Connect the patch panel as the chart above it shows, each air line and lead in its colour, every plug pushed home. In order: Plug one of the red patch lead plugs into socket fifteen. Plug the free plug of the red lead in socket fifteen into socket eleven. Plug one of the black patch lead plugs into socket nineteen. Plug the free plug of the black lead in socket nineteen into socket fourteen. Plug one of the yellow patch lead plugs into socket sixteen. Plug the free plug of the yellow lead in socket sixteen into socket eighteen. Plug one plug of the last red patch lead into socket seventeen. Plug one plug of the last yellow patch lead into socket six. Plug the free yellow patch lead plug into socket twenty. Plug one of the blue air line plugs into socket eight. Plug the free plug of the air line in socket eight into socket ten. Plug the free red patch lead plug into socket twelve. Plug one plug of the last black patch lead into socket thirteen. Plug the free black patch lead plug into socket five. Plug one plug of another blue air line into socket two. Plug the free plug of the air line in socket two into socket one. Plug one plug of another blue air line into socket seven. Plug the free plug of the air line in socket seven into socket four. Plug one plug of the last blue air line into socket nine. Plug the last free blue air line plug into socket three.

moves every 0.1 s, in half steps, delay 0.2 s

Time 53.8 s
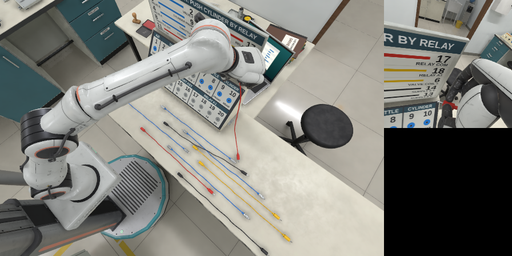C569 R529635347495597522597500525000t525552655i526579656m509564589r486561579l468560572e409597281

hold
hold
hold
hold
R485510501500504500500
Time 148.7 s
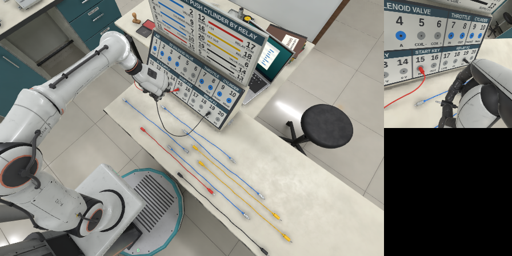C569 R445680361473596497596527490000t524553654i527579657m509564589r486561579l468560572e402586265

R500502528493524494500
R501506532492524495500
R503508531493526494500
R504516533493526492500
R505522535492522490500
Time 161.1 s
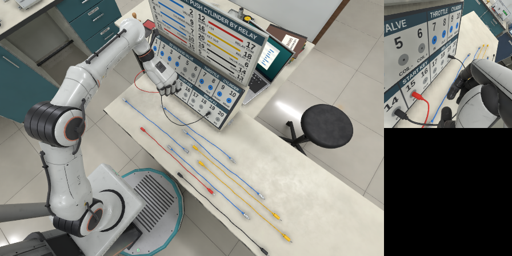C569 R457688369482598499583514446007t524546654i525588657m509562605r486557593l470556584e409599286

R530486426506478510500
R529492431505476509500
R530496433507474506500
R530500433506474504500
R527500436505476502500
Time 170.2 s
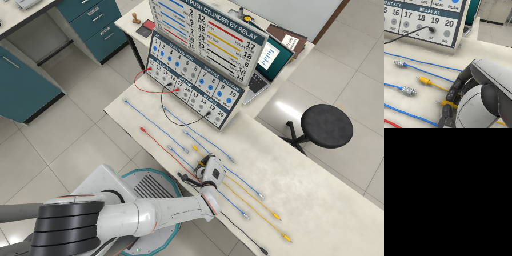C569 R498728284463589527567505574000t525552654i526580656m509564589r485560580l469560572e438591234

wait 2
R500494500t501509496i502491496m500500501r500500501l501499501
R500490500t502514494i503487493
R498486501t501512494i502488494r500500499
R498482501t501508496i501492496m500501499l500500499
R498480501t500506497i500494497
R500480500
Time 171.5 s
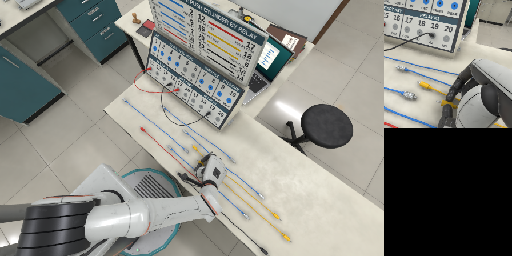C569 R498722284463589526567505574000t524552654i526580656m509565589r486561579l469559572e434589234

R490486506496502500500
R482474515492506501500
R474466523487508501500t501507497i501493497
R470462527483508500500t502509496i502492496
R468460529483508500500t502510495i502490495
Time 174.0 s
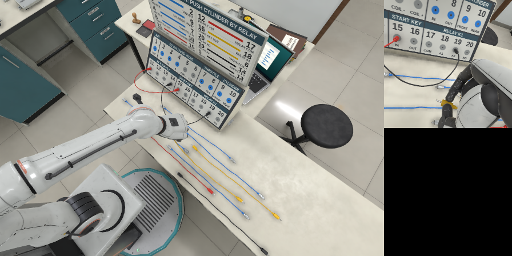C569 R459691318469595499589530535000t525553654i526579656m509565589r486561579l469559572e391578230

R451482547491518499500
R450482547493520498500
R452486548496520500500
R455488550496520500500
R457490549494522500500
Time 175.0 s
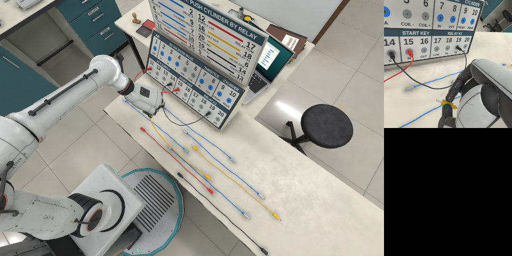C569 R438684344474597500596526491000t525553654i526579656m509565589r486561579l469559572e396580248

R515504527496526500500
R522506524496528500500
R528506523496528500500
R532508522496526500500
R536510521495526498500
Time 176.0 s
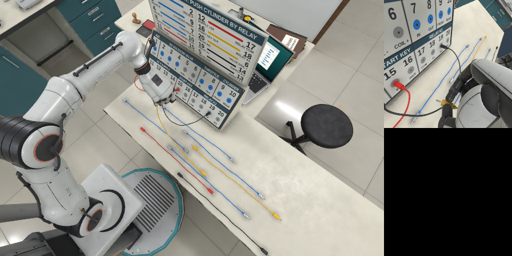C569 R454691359478598504579520442000t525553654i526579656m509565589r486561579l469559572e407593277

R547542521499518498500
R547546521500516496500
R541544518501514497500
R533536513499510498500
R523522508501506497500
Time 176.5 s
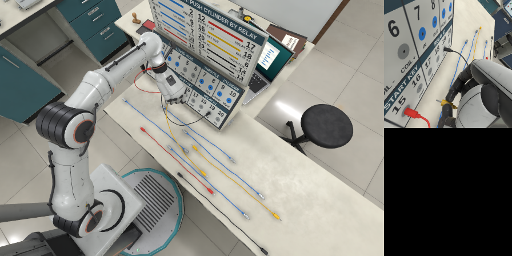C569 R466702365480598505568517429000t525553654i526579656m509565589r486561579l469559572e414603288

R510508503
Rt501513494i502487493
Rt501511494i502489494
Rt500507497i501493497l500501500
hold
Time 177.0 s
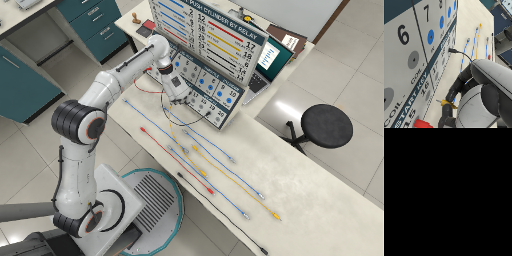C569 R470706367481598506565517426000t525553654i526579656m509565589r486561579l469559572e418608292

hold
R500498496t501507497
hold
hold
hold
R504498499
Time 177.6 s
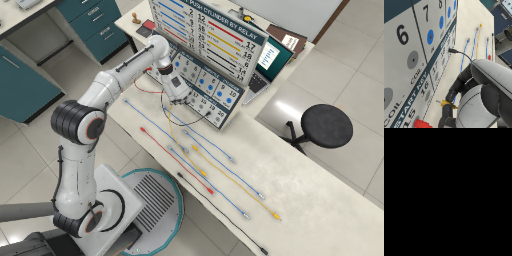C569 R470706367482598506566517426000t524553655i526579657m509565589r486561579l468560572e418608292

R506500500
R507502502
R508502503
R510502505497500499500
R512502504
R508502503
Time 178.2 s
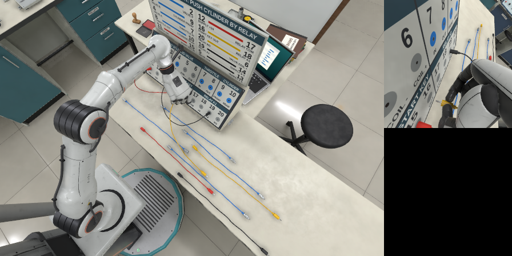C569 R472707368482598506566517426000t524553655i526579657m509565589r486561579l468560572e419610294

hold
R502498499
hold
hold
hold
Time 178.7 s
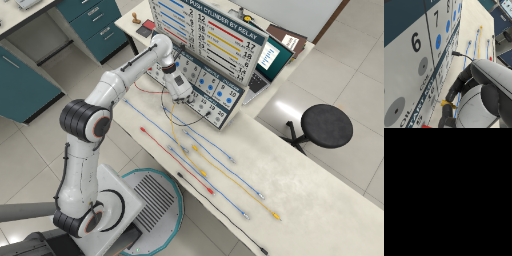C569 R473708369482598505566516426000t524553655i526579657m509565589r486561579l468560572e420612295

Rt502510496i502490495m500499501l501499501
R502500499t502511495i502489494
hold
R502500499l501500500
R502500499
R502500499
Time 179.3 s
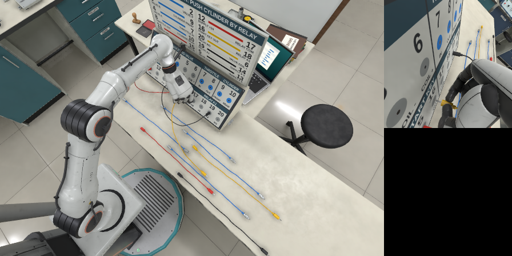C569 R474708369482598505566516426000t525553655i526579657m509564589r486561579l469559572e420612295

R502500499
R502500499
R502500499
R503500501
hold
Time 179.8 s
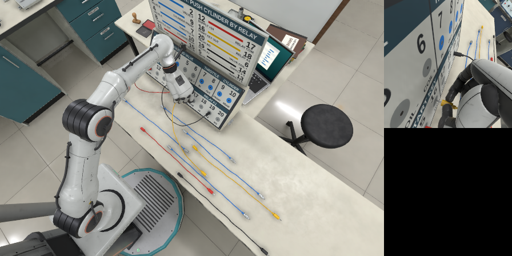C569 R474708370482598505566516426000t524553655i526579657m509564589r486561579l469559572e420613296

hold
hold
R501498497
R502498499
R504498500
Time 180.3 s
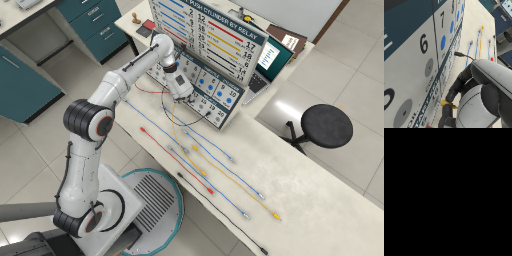C569 R474709370482598505566516426000t524553655i526579657m509564589r486561579l469559572e420613296

R504498500t502514493i503486492
R503498501t502516492i503484491
R503498501t503518490i504482489
R503500501t504521489i504480488
R503500503t504523487i505478486
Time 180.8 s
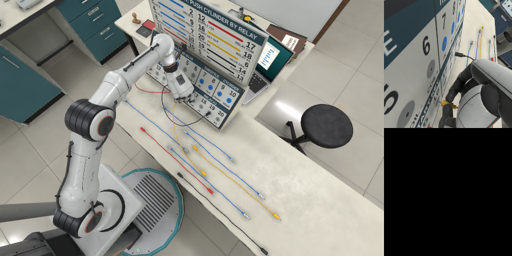C569 R475709371482598505566516426000t524553655i526579657m509564589r486561579l469559572e421614297

R503500503t504524487i505477486
R503500501i505477485
R505502502
hold
R505502502
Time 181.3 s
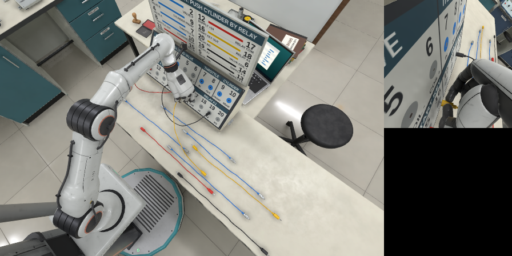C569 R475709371482598505565516426000t523553655i526579657m509564589r486561579l469559572e421615297

R503504503
R504504505
R504504505
R504506505
R507506506
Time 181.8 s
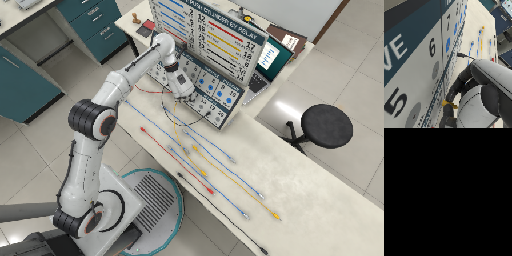C569 R476709372482598505565516426000t522554655i526579657m509564589r486561579l469559572e421616298

R507506506
R504506505
R504506505
hold
hold
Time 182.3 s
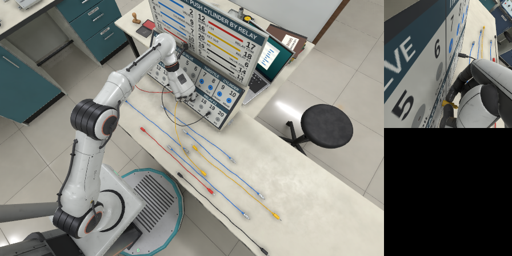C569 R476710373482598505565516426000t522554654i526579657m509564589r486561579l469559572e422618299

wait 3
R503504501
R500502500
hold
R499500498
R499498496
R498498494
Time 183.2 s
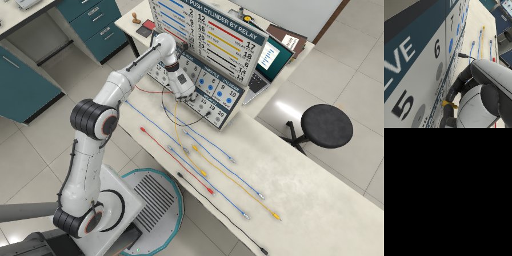C569 R476710373482598505565516426000t522554654i526579657m509564589r486561579l469559572e422617299

hold
Rt504520489i504481488m500501499l500500499
Rt504519490i504481489
Rt504521488i504479487
R499498496t504519490i504481489
Rt504521488i504479487l501500501
Rt504524486i505477485
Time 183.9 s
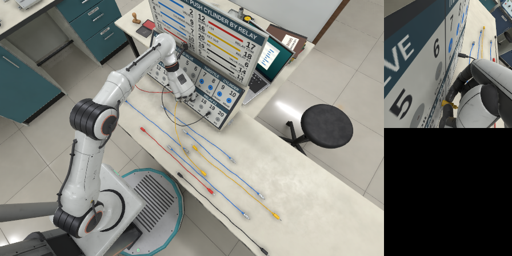C569 R476710372482598505566516426000t523553655i526579657m509565589r486561579l468559571e421617298

hold
Rt503518490i504482490
Rt501506497i501494497
Rt500499500i500501500l500500499
Rt500498500l500500499
Rt500498500i500502500l499500500
Rt500498500i500502500l500500501
Rt500495500i499506500m500499503r500499502l501499502
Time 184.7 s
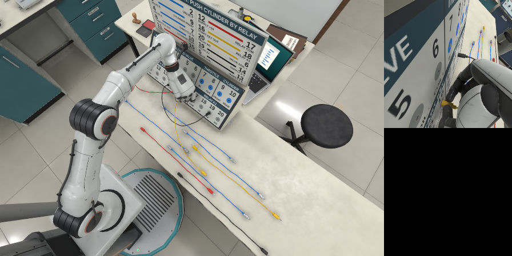C569 R476710372482598505566516426000t524551655i526581657m509565589r486561579l468559571e421616298

R499498498t501494500i499508500m500498509l502498505
Ri499505500m500497510r500497508l502497508
Rt501499500i500501500m500498510r500498505l500499506
Rt500501500m499500508r500496506l500499503
Rm500500503r500497505l501500502
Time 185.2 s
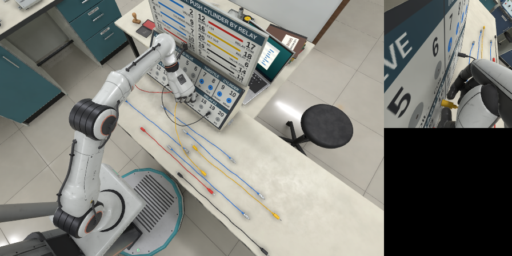C569 R476710372482598505566516426009t524545655i525588657m509561599r486558586l469556579e421616298

Rm500501503l501500502
Rr500500503l501500502
Rr500501502l500500503
R500494496r500501502
R499480492r500501502
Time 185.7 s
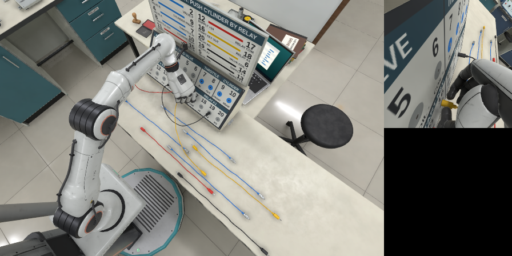C569 R476710372482598505566516426007t524546655i525588657m509562605r486556592l470556582e421616298

R497460486l501499501
R493442477500502500500
R492434467499504498500
R498442449500512496500
R505456434502520493500
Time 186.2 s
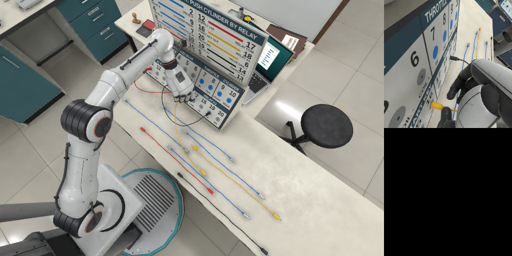C569 R475701369482598505565516426007t524546655i525588657m509562605r486557594l470555584e420612295

R509468428501524491500
R510474425499526492500
R511482427499526492500
R510486432499526492500
R510490432498528490500
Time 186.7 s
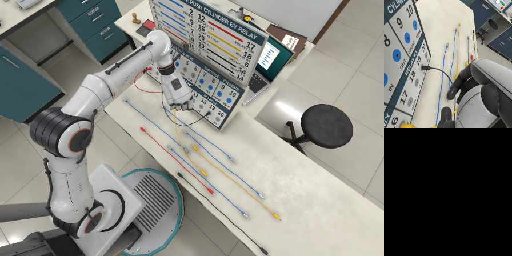C569 R477690352491599510550513414007t524546655i525588657m509562605r486557594l470555584e417598282

R513494433496528491500
R512498436496526491500
R514502435496526491500
R514504435494526490500
R515508439494526490500
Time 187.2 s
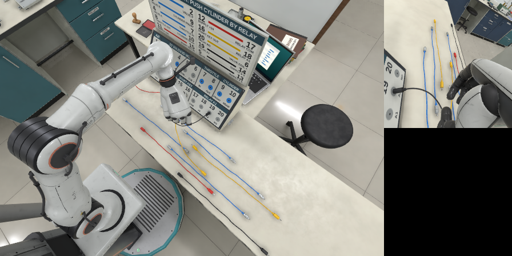C569 R481689332504599511526509404007t524546655i525588657m509562605r486557594l470555584e415591271

R515512439494528490500
R516512440495526491500
R516514440494526490500
R517516444494526490500
R517520444494526490500
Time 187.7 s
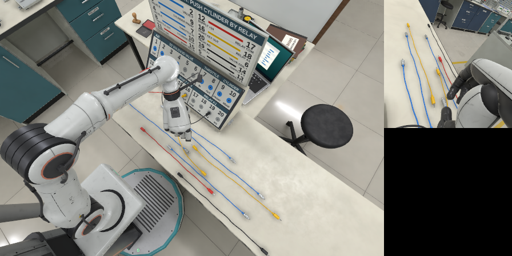C569 R485692316516599504502504400007t524546655i525588657m509562605r486557594l470555584e416589267

R519522443494526490500
R519522443494526490500
R519522443492526490500
R519524443492526490500
R520526445492526490500
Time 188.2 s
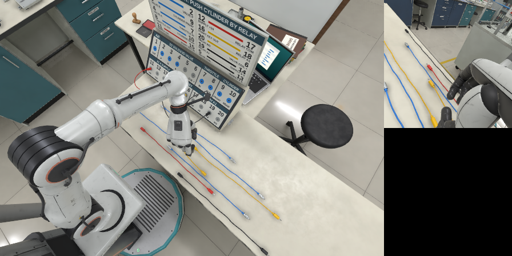C569 R490698302525597495480500402007t524546655i525588657m509562605r486557594l470555584e419590266

R520528445494526490500
R519526448494524490500
R518528446494524490500
R520530445494526490500
R518536446494526490500
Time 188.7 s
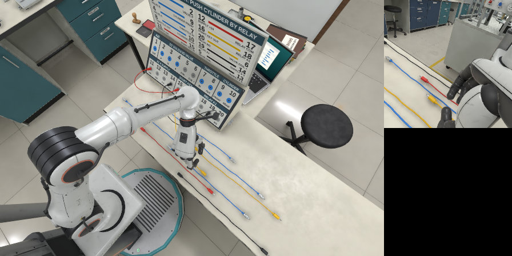C569 R496705286531593482456497410007t524546655i525588657m509562605r486557594l470555584e425593267

R519542448495524491500
R515554460495518493500
R509562473496512495500
R504552488
R499532496
